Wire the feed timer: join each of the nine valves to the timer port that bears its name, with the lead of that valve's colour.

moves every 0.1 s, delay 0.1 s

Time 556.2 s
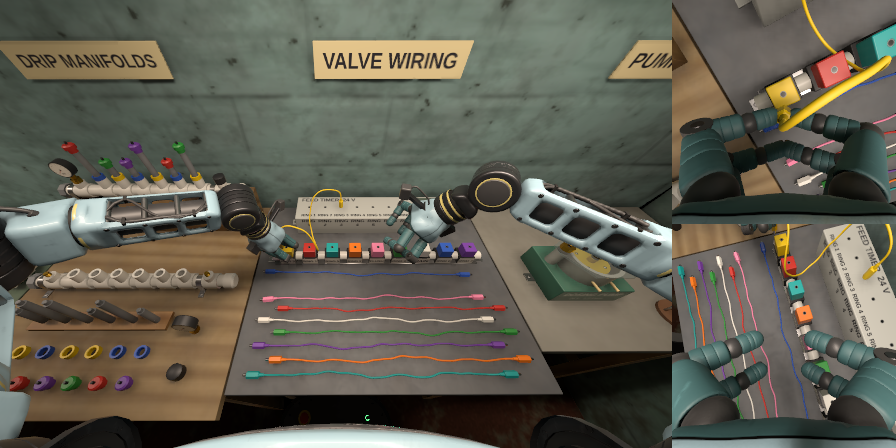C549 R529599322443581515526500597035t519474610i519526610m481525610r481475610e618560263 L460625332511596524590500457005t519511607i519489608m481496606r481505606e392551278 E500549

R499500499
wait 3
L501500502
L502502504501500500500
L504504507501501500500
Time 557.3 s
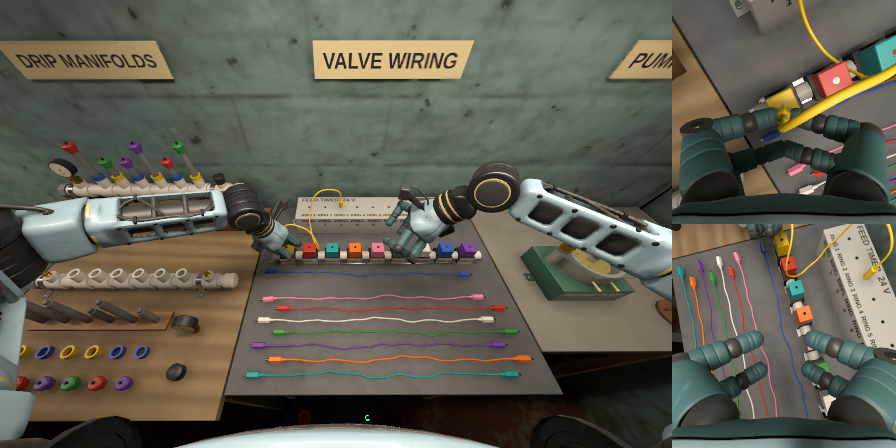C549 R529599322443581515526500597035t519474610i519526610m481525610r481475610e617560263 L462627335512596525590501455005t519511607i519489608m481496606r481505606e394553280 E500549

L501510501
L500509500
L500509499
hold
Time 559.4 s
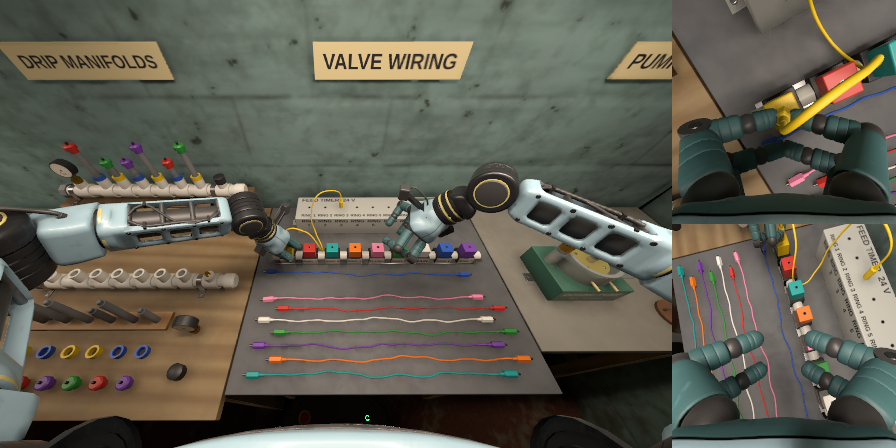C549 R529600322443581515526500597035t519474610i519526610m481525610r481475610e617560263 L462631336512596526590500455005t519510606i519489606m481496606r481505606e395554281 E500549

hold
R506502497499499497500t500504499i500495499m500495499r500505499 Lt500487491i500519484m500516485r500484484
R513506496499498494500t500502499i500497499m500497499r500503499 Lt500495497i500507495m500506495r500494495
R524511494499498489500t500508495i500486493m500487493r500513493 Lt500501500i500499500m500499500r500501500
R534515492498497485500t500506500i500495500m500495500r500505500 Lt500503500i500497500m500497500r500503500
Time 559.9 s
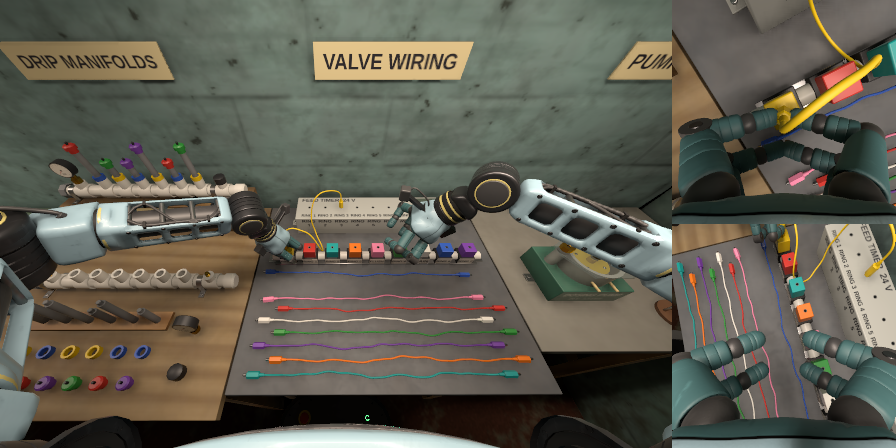C549 R531601322446583514525500597030t519477609i519523609m481522609r481478609e618560262 L462631336512596526590500455007t519511607i519488607m481495606r481505607e395554281 E500549

R542519490498496481500i500496501m500496501r500504501 L500498499t500505499i500496499m500495499r500505499
R548522489497495479500t500500501i500500501m500500501r500500501 L499495498t500508501i500492501m500489501r500510501
R551523488497495477500t500508495i500487493m500488493r500512493 L498488495i500491502m500490502r500510502
R552524487497495476500t500501500i500499500m500499500r500501500 L496481492t500503502i500497502m500492502r500508502
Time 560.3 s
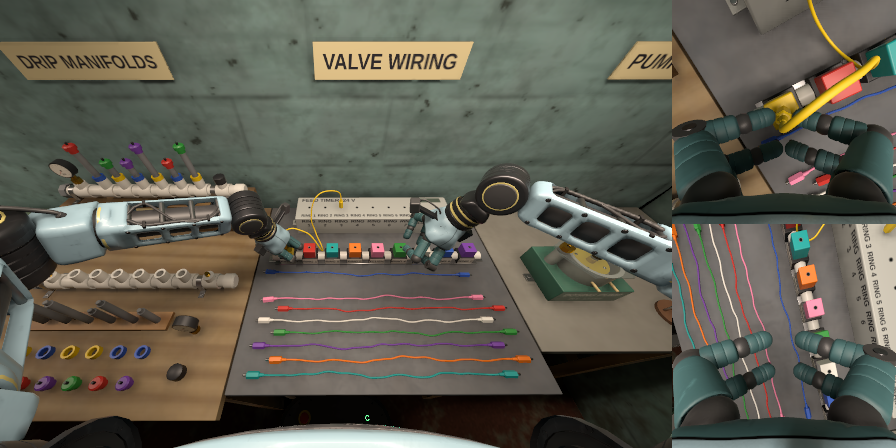C549 R545607319462592510520498598019t519482609i519517608m481517608r481483608e620558258 L462630336512596525590500455019t519518607i519482607m481488607r481512607e394554281 E500549

R552524487497495476500t500505498i500494497m500494497r500506497 L494472486m500495501
R553524487497495476500t500497503i500506504m500505504r500495504 L491465483m500497501r500503501
R553524488497495476500i500504503 L490457480
R553525487497495476500 L490451479e483482481
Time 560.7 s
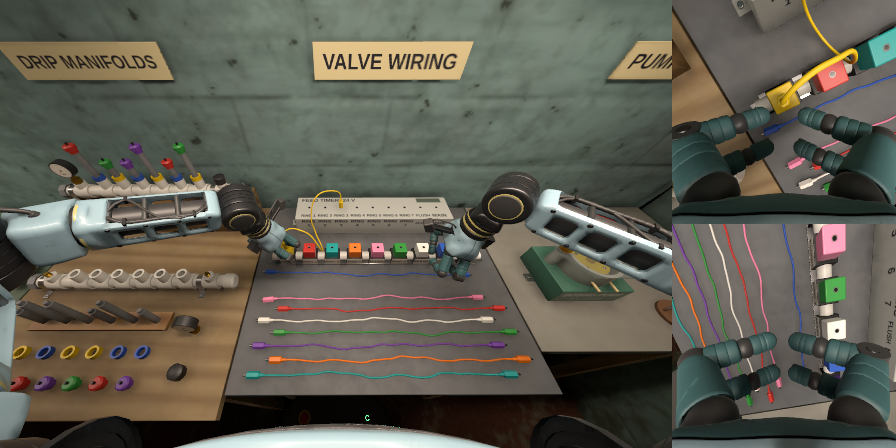C549 R562615315486599505514496599011t519486608i519513607m481513607r481488607e622558255 L460621332512596526590501455023t519519609i519480609m481482608r481518609e390550276 E500549

R551526487497495476500 L490445479e485479481
R550527488497495476500 L491443480499501500500e486479481
R548528489497495476500 L494447483500503499500
R545530489497495476500 L497455485501506498500
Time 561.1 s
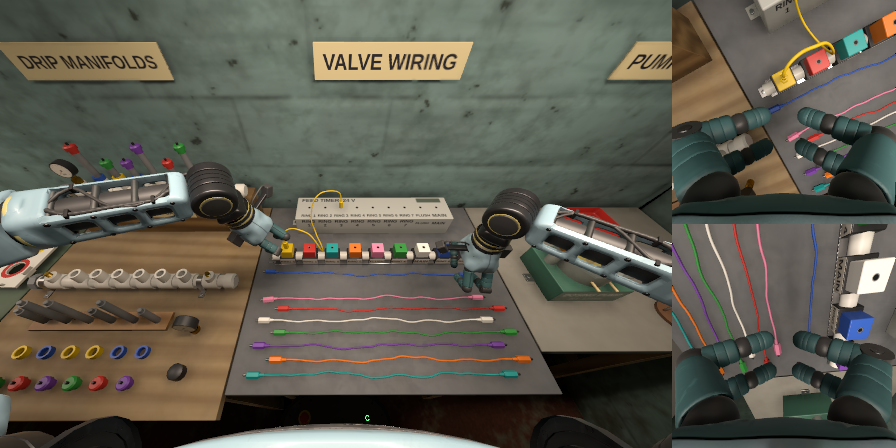C549 R580624311512599502507497600016t519484609i519516609m481516609r481484609e622559252 L457604326513596526589500455022t519519609i519481609m481481609r481519609e385544270 E500549

R541531490497495477500 L502469489502511497500
R535529491498495478500e497507506 L506483493503515495500
R528525493498496482500 L510494496505519494500
R520518495499497487500 L512501498506521493500
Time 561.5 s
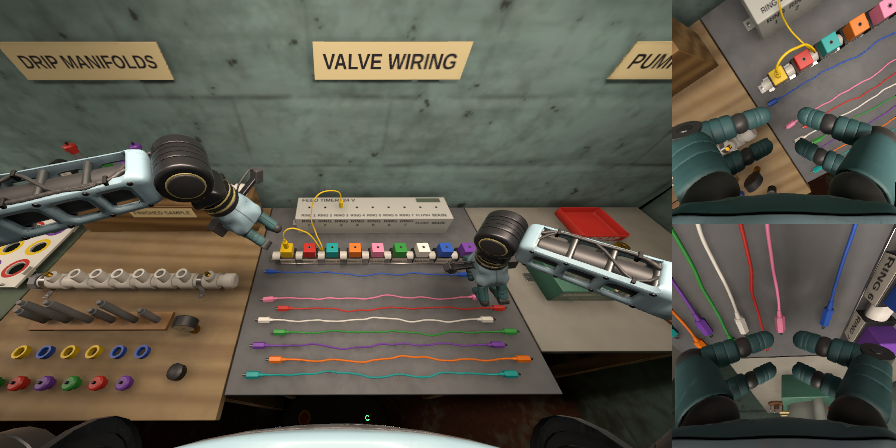C549 R593633308536593500501499600016t519484609i519516609m481516609r481484609e622561253 L458594322520594527583498444022t519519609i519481609m481481609r481519609e382543266 E500549

R512511496499498492500 L514504498506522492500
L514506498506523492500
L514506499506523492500
L514506499506523492500
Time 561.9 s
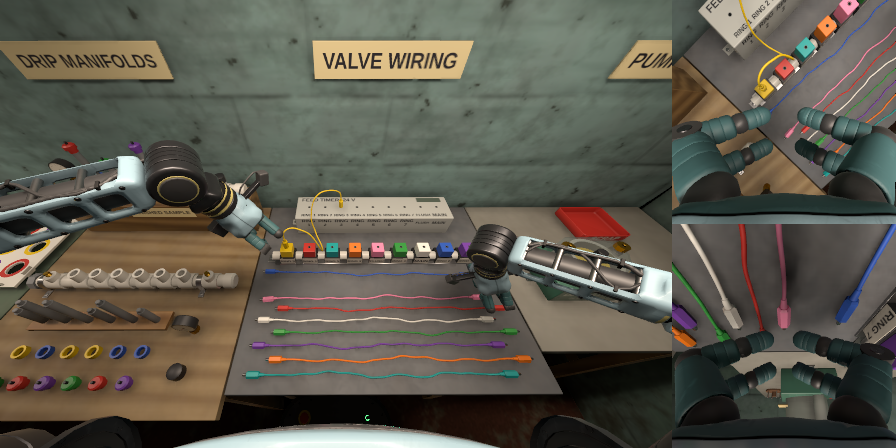C549 R597637307544590500499501600016t519484609i519516609m481516609r481484609e621561254 L463596322534591526567497426022t519519609i519481609m481481609r481519609e381546264 E500549

L514506499507523492500
L514506499507523492500e499505499
L513506499506522492500
L512505500506520493500
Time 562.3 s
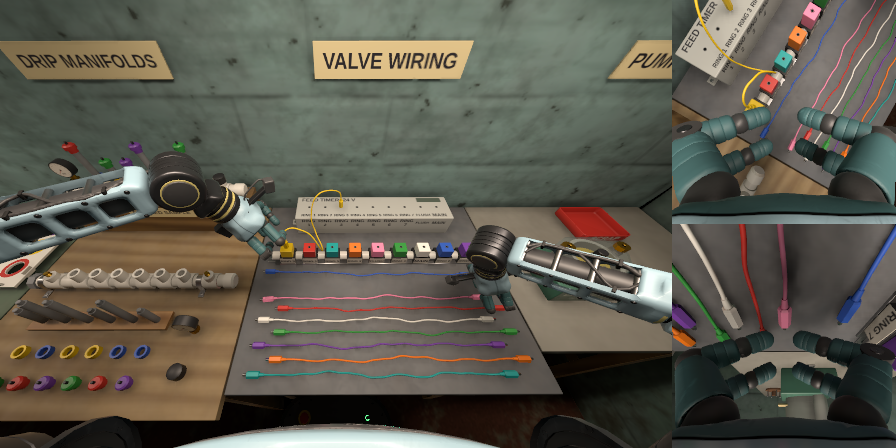C549 R597637307544590500499501600016t519484609i519516609m481516609r481484609e621561254 L468598322547585522545498411022t519519609i519481609m481481609r481519609e381548264 E500549

L510504500505516494500
L508503499504512496500
L505502499502507497500
hold
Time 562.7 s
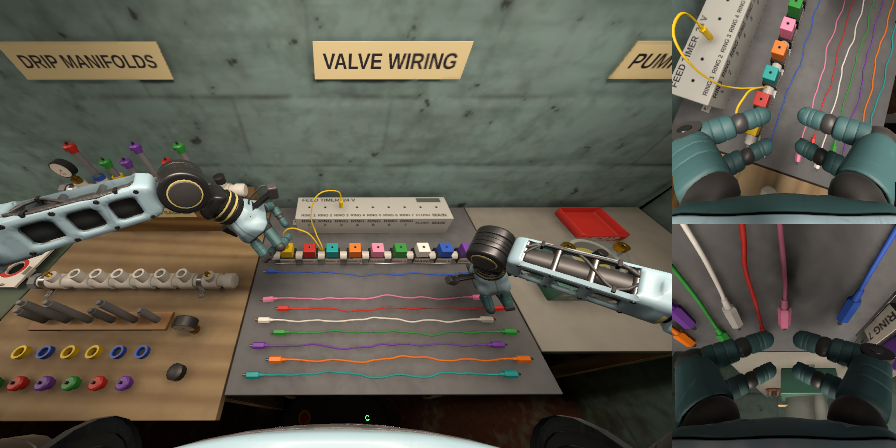C549 R597637307544590500499501600016t519484609i519516609m481516609r481484609e621561254 L471599322556581517529500404022t519519609i519481609m481481609r481519609e381550265 E500549

hold
hold
hold
R498504499
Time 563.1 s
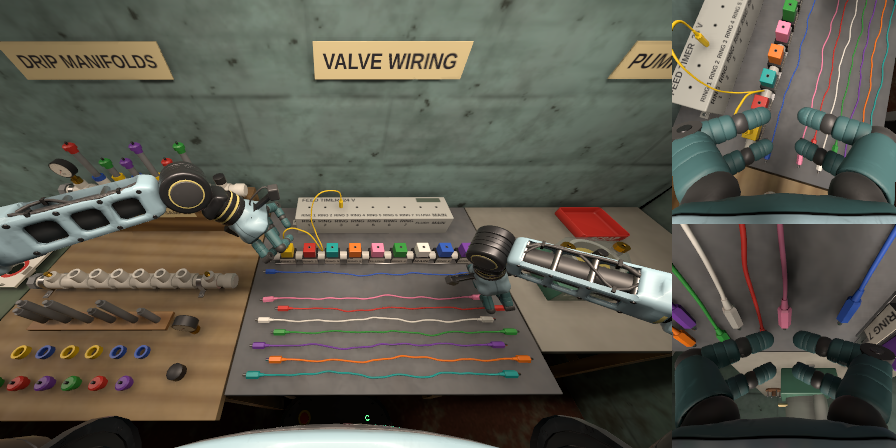C549 R597637307544590500499501600016t519484609i519516609m481516609r481484609e621561254 L472599322557581516527500404022t519519609i519481609m481481609r481519609e381550265 E500549

R496509499501500500500
R494516499
R493521499
R494521499
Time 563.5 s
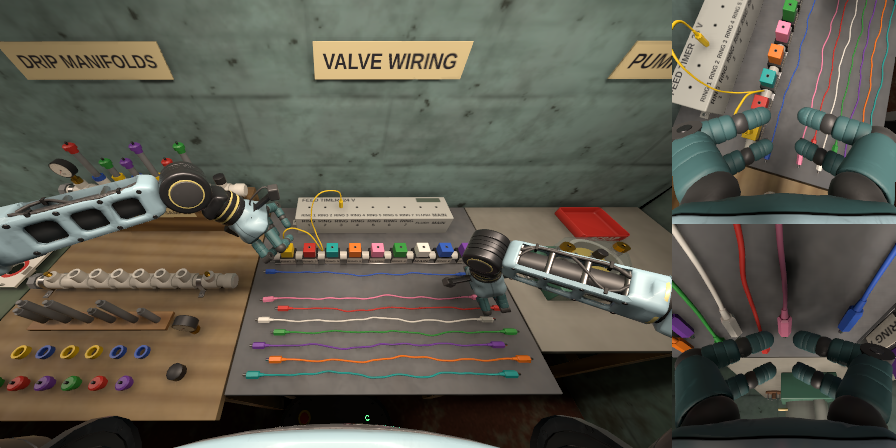C549 R596641307544590500499500600016t519484609i519516609m481516609r481484609e620563256 L472599322557581516527500404022t519519609i519481609m481481609r481519609e381550265 E500549

R496519499
R499513499
R499509499
hold
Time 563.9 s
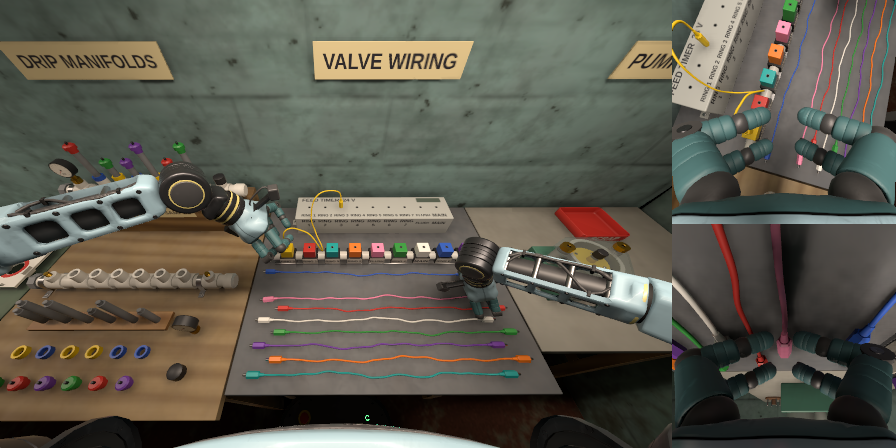C549 R595646308544590501499500600016t519484608i519516609m481516609r481484609e620565257 L472599322557581516527500404022t519519609i519481609m481481609r481519609e381550265 E500549

hold
Ri500501501
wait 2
Rt500504501i500496501m500495500r500505500
hold
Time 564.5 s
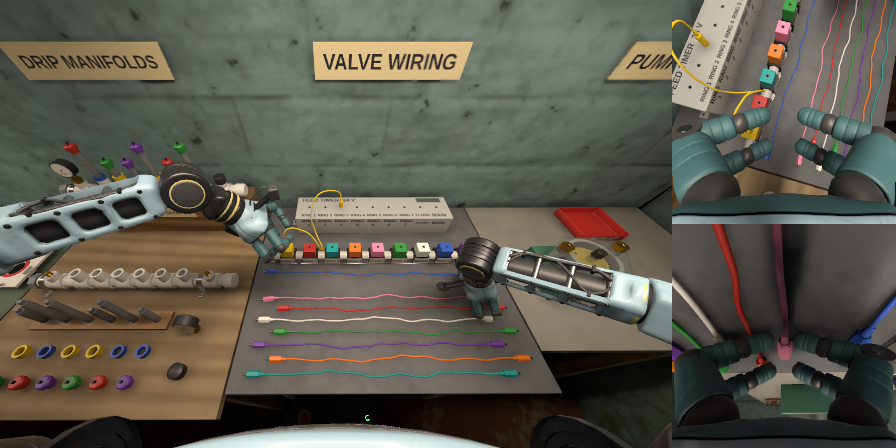C549 R595646308543590501499500600015t519484608i519515608m481516609r481484609e620565257 L472599322557581516527500404022t519519609i519481609m481481609r481519609e381550266 E500549

Rm500495500r500505500
R501504499t500503502i500497502m500495500r500505500
Rt500503502i500497502m500495500r500505500
Rt500503502i500497502m500495500r500505500
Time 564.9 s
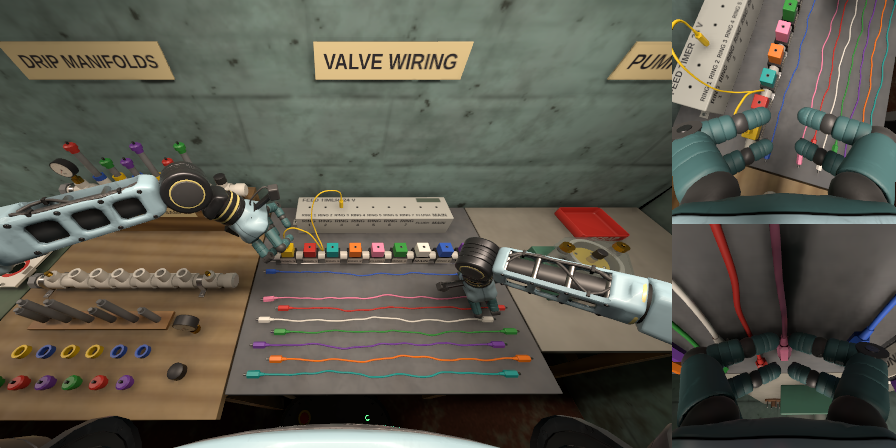C549 R595646308543590501499500600005t519490607i519511607m481510609r481490609e620565257 L472599322557581516527500404022t519519609i519481609m481481609r481519609e381550265 E500549

Ri500499502m500495500r500505500
Rt500505497i500491494m500490492r500510492
Rt500512490i500482484m500482481r500518481
Rt500515486i500478477m500478474r500522474
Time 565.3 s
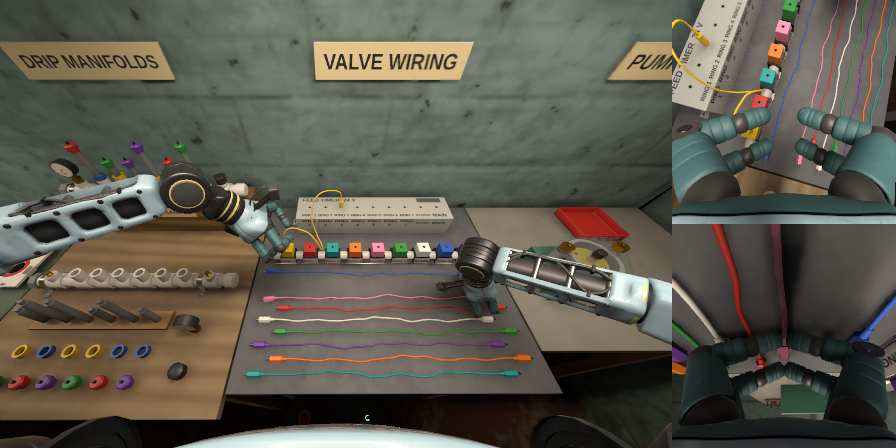C549 R595646308543590501499500600000t519492607i519508607m481506609r481495609e620565257 L472599322557581516527500404022t519519609i519481609m481481609r481519609e381550265 E500549

Rt500512490i500482483m500481480r500519480
hold
Ri500481483
Rt500512490m500481480r500519480
hold
Rt500513489i500481481m500480479r500520479
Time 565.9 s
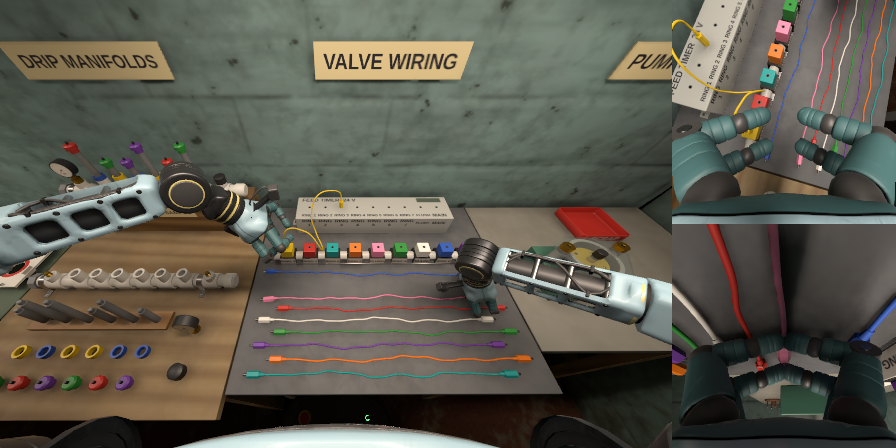C549 R595647308543590501499499600000t519493606i519507606m481505607r481496607e620565257 L472599322557581516527500404022t519519609i519481609m481481609r481519609e381550265 E500549

hold
R501502499i500480480m500480477r500520477 Lt500508502i500492502m500492502r500508502
R501499499 L502500499501501499500t500508503i500492503m500491503r500509503
R502495499t500514488i500479479m500479476r500521476 L504500498501501497500
R505490499501500500500 L507501497501501495500
R510486499 L508502496502500493500
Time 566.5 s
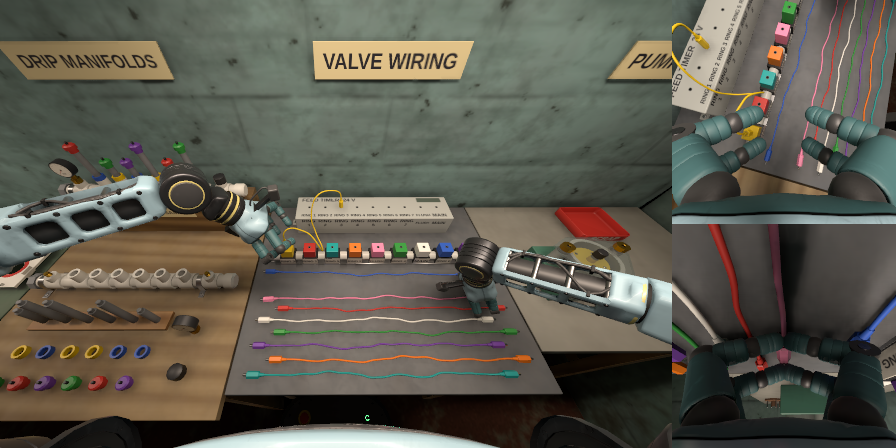C549 R595645307544590501499500600000t519493607i519507607m481505607r481496607e620565256 L473599322559579516526500403037t519527612i519473612m481473611r481527612e381550264 E500549

R519485499t500513490i500482482m500481481r500519481 L511502496502500491500
R528487499t500511491i500484485m500484484r500517484 L513503496503501489500
R535489500 L515504495503501487500
R534489500m500483484 L516504495503501486500
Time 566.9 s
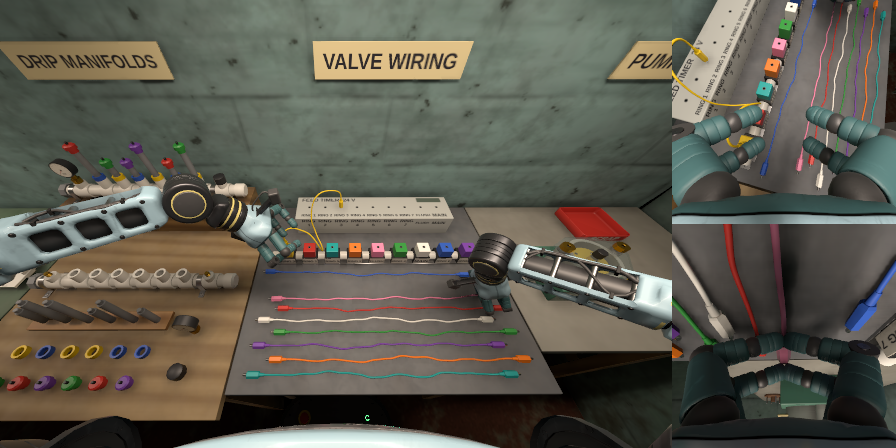C549 R603641308543590501499499600000t519493607i519507607m481505607r481496607e622561251 L477600321568572518525500403038t519527612i519473612m481473612r481528612e380553264 E500549

R524485500500500502500 L517504495503500486500
R508481500499500505500 L517504495504501486500
R489478501499499510500 L517504495504501486500
R474479501499498515500 L517504495504501485500
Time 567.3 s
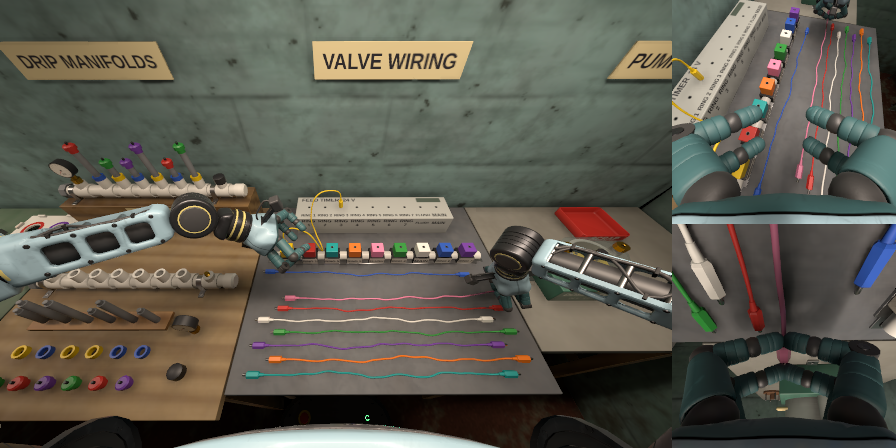C549 R607636308539592501499500600000t519493607i519507607m481505607r481496607e624558247 L483601320578560519524500403038t519527612i519473612m481473612r481528612e380556263 E500549

R464481502498498520500t500512490i500483483m500482482r500518482 L517504495504501485500
R459483502498498523500t500513488i500481480m500480479r500520479 L517504495504501485500
R457484503497498524500t500515486i500479477m500479476r500521476 L517505495503501485500
R457485503498498525500t500515485i500479475m500478474r500522474 L517505495503500485500
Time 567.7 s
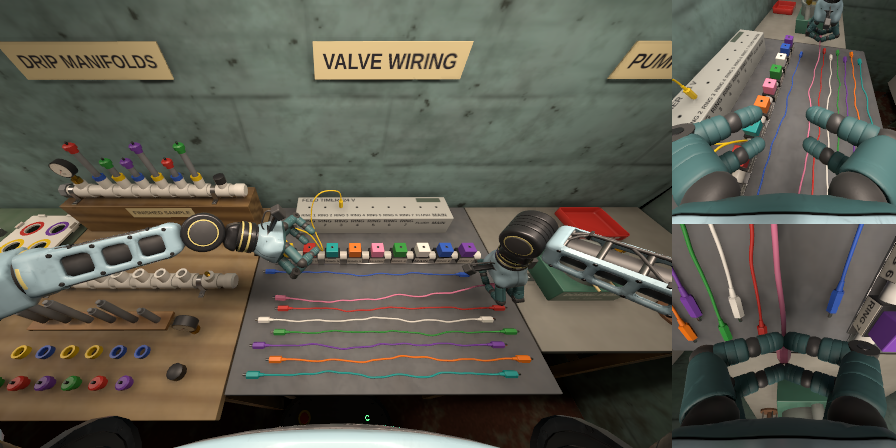C549 R595631309517599500496501600000t519493607i519507607m481505607r481496607e625557246 L489603318587545520523500403038t519527612i519473612m481473612r481528612e381562263 E500549

R457485503498498525500m500478475 L517505495503500486500
R456485503498498526500 L517504495504500486500
R456486503497498526500 L517504495504501486500
R456486503497498526500 L518504495504501485500
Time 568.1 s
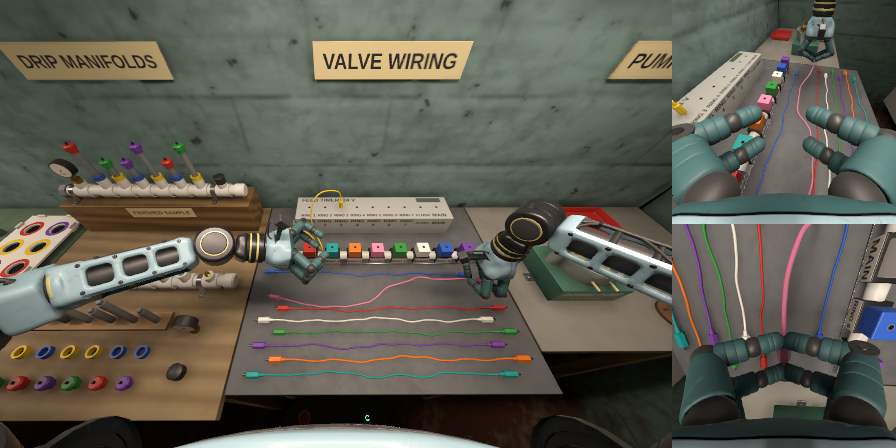C549 R581626310489599497494502600000t519493607i519507607m481504607r481496607e624556247 L495604317593530521522500402038t519527612i519473612m481473612r481528612e383571262 E500549

R456487503498498526500 L518505495504501485500
R456486503498498526500 L518505495503500485500
R456486503498498526500e497501510 L517504495503500486500
R456487503498498525500 L517503496503500487500e521542486
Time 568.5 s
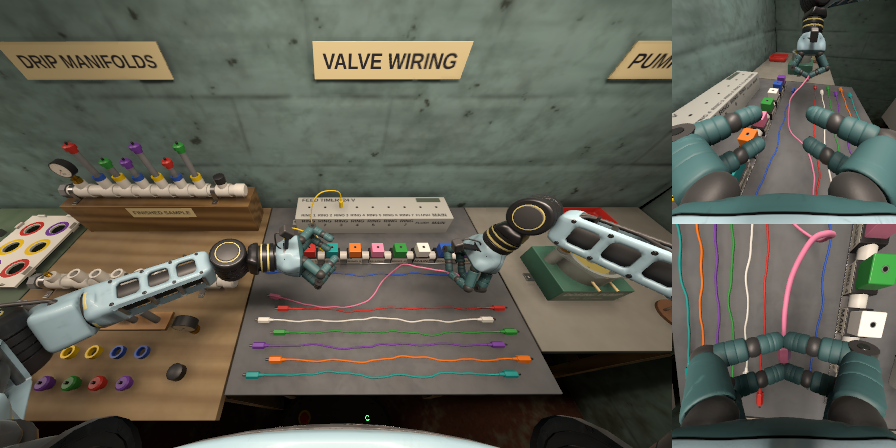C549 R566622311462592494491503600000t519493607i519507607m481504607r481496607e624557249 L501605316597514521521499402038t519527612i519473612m481473612r481528612e387584259 E500549

R456487504498497525500 L518503497503500489500e522540487
R456488503498497525500 L518503497502500491500
R456487503498498526500 L519502497502500493500
R456487503498498526500 L519501497501500495500
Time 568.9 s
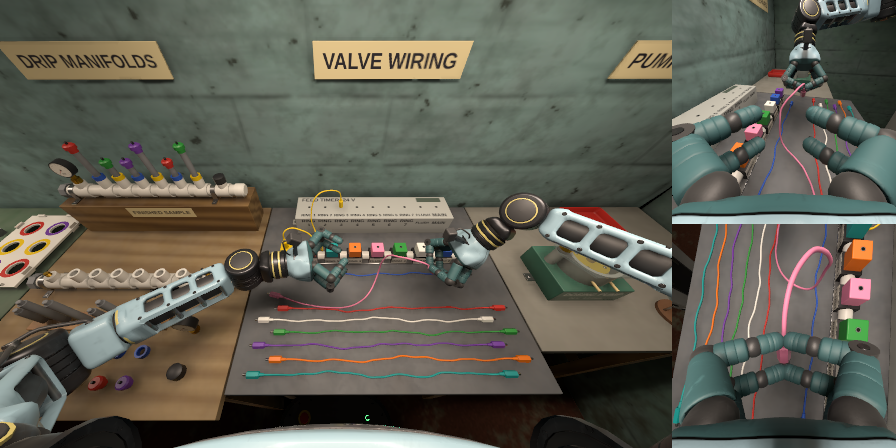C549 R551617312439579490487502599000t519493607i519507607m481504607r481496607e622559252 L507606315598503520520500402038t519527612i519473612m481473612r481528612e394595256 E500549

R456487503497498526500 L519501498501500497500
R456488503497498525500 L517500499
R458489503498498524500 L515500499
R462490502498499522500 L512499499
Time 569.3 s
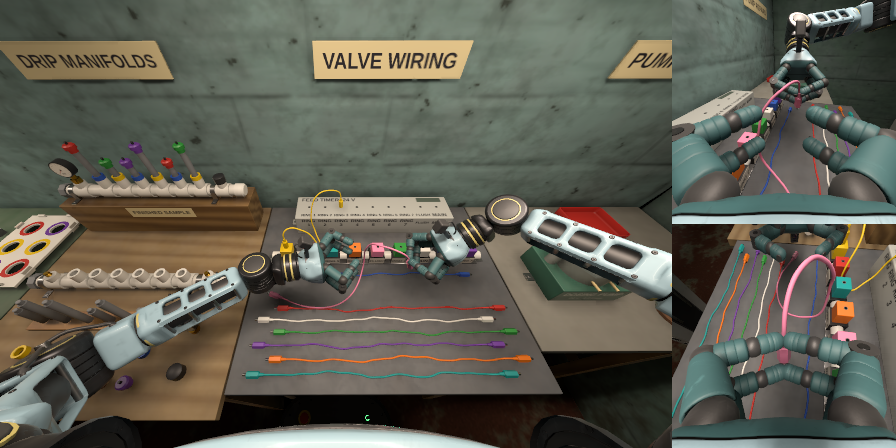C549 R537613313420559486484501599000t519493607i519507607m481504607r481496607e620563257 L513606315598500520520500402038t519527612i519473612m481473612r481528612e398598257 E500549

R470492501499499517500 L509500499
R479494501499500512500 L506499498
R487496500500500507500t500515486i500479477m500479476r500521476
Rt500513489i500481481m500481480r500519480 L501499499
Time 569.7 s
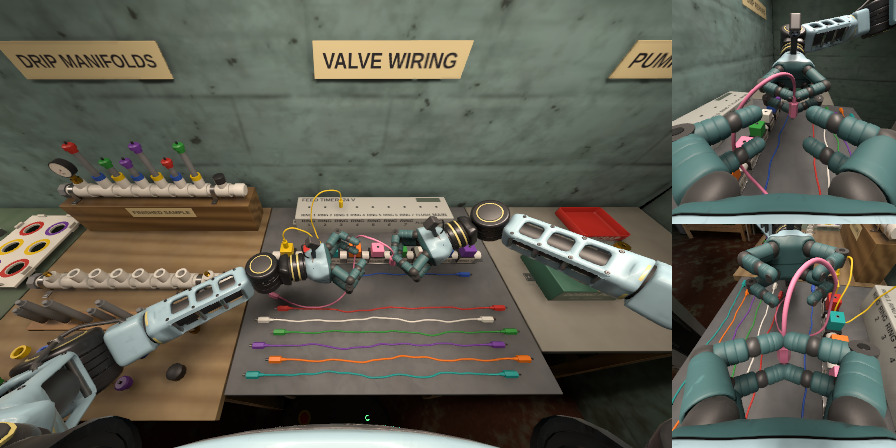C549 R529610314412545485483500599000t519493607i519507607m481504607r481496607e618567260 L515606315598500520520500402038t519527612i519473612m481473612r481528612e400598259 E500549

Rt500511491i500484485m500483484r500517484
R499499499500500501500
hold
hold
